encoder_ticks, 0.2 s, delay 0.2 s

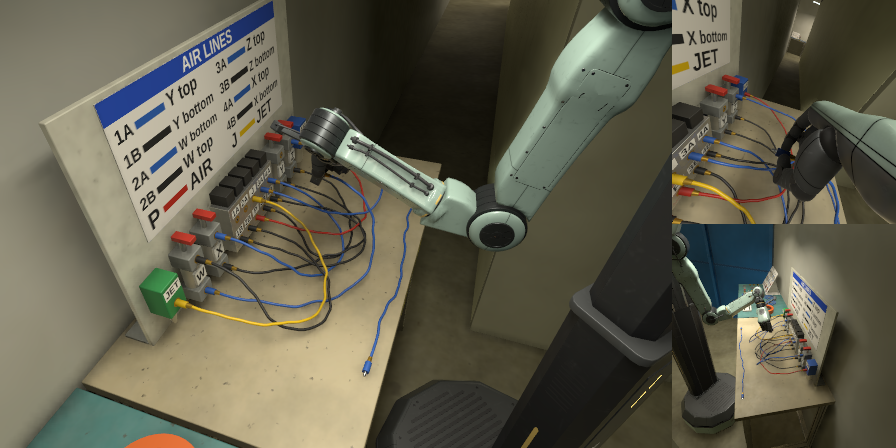R joints -49 7 112 -47 -108 92, 495 237 192, 30 11 -95, 53 -84 7, 0, tips 22 43 129, 25 68 131, 8 54 75, -14 52 67. Torso joints 794. Base. Camera -246 604 762, 66 -36 -66, -48 -88 0
1489,2130,3326,1510,820,3099,0,22,43,129,25,68,131,8,54,75,-14,52,67,794,0,0,2048

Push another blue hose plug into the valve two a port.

1399,2177,3169,1477,908,3153,0,26,67,115,29,46,116,8,54,75,-14,52,66,794,0,0,2048
